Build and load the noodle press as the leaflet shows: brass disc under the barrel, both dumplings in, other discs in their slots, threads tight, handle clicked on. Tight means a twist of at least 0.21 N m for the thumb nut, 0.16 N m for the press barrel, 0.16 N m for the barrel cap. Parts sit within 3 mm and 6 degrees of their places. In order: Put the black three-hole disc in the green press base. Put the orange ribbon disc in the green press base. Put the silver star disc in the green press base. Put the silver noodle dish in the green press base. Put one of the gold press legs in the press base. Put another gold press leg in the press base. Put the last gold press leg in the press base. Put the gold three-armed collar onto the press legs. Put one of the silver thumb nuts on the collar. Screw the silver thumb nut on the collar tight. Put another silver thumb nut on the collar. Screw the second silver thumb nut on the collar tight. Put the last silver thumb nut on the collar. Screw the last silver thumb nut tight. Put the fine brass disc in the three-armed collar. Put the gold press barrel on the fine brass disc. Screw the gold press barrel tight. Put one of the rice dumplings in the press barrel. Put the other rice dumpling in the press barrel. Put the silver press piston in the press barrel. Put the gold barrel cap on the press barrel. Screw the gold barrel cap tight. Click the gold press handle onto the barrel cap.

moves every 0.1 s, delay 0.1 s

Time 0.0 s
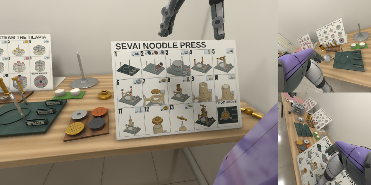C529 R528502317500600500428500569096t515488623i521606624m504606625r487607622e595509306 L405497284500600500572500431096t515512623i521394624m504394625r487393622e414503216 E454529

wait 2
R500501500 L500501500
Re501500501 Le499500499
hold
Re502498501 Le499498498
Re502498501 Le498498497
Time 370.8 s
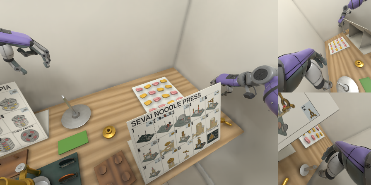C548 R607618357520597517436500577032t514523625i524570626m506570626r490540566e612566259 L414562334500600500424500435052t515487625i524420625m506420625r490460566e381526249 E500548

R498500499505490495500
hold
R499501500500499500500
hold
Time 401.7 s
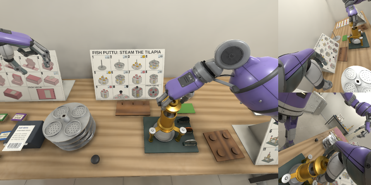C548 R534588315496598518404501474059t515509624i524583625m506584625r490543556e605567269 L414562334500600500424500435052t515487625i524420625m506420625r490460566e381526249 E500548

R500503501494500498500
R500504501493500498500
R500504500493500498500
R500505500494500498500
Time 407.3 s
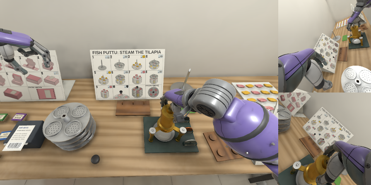C548 R533602315502600500455501589067t515505624i524588626m506588626r490543556e599584255 L414562334500600500424500435052t515487625i524420625m506420625r490460566e381526249 E500548

R500499500500441502500r500499505
R500499501500442502500r500499505e503484519
R500499501500443501500r500499505
R499499501499442501500r500499504
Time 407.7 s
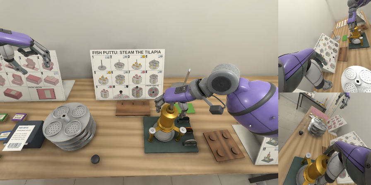C548 R534601315501600500404501527074t515502624i524591626m506591625r490541563e607573259 L414562334500600500424500435052t515487625i524420625m506420625r490460566e381526249 E500548

R500499501499441501500
R500499500499442500500
R499499500500441500500e472483542
R499499500500445500500t500504500i500499500m500497500e478471540
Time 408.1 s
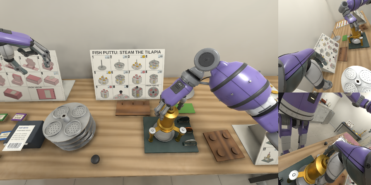C548 R533601315500600501421500438074t515502624i524591626m506591625r490540566e595568278 L414562334500600500424500435052t515487625i524420625m506420625r490460566e381526249 E500548

R500499500500465499500t500509500i500493500m500492500e489473527
R501499500500488499500t500503500i500501500m500497500
Rt500508500i500497500m500497499r500500499e502492503
R500500500499505500500t500517499i499493500m500493499r500500497
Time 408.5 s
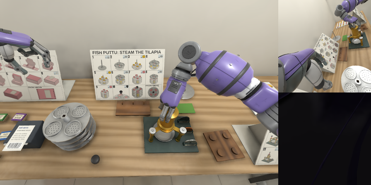C548 R534601315500600500445500417065t515507624i524589626m506586625r490540566e593561285 L414562334500600500424500435052t515487625i524420625m506420625r490460566e381526249 E500548

R500500500500525500500t501528497i499486499m500488498
R499501499500545500500t502527496m500488498r500500497e531501474
R500500499500556500500t502529495i499487499m500486498r500500497
R500500500500558500500r500500497
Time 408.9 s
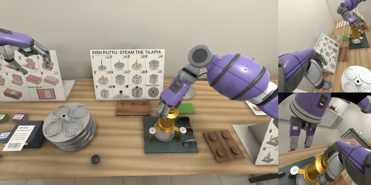C548 R534601315501600500414501448059t515510624i524584625m506584625r490540562e599561280 L414562334500600500424500435052t515487625i524420625m506420625r490460566e381526249 E500548

R500501500500557500500i499487499r500500497
R499501500501557501500r500501497
R499500499501556501500
R499501499501553500500
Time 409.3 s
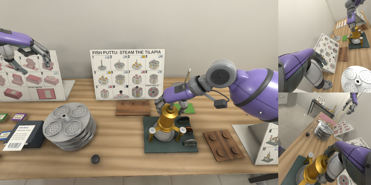C548 R534601315501600500404501529059t514510624i524584625m506584625r490541558e612559266 L414562334500600500424500435052t515487625i524420625m506420625r490460566e381526249 E500548

R499501500500553500500t503529495r500501498
R499501500500556500500
R499501500501556500500
R499501501501556500500t504526496i499488499m499487498r500501500
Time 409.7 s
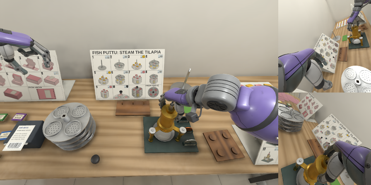C548 R533601315500600499451501587059t514510624i524584625m506584625r490542556e613563261 L414562334500600500424500435052t515487625i524420625m506420625r490460566e381526249 E500548

R500500501501542500500t502512499i499495500m500494499
R500500501500520499500t500499500i500501500m501500500r500499500
Rm501501500r500499500
R500500500500499499500t500499500i500502500m500502500
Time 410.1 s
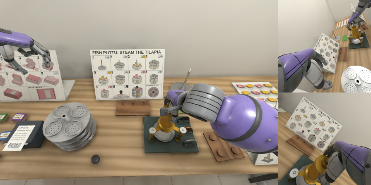C548 R533601315500600500497500600062t513508624i524585626m507585625r490542556e604574264 L414562334500600500424500435052t515487625i524420625m506420625r490460566e381526249 E500548

R500500500500482499500t500499500i500502500m500503500
R500501500500460499500t500497500i500504500m500504500
R501501500500447500500t501494500i500505500m500505500r500499504
R501500500499444501500m500503500r500499505
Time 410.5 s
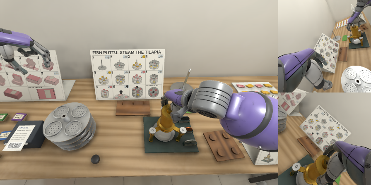C548 R533602315501600500452501588070t514504624i524590626m507590625r490541557e612566261 L414562334500600500424500435052t515487625i524420625m506420625r490460566e381526249 E500548

R501499501499444501500t501498500r500498506e515470502
R500499501500446501500t501500500r500500506
R500499502500447501500
R500500501500444501500
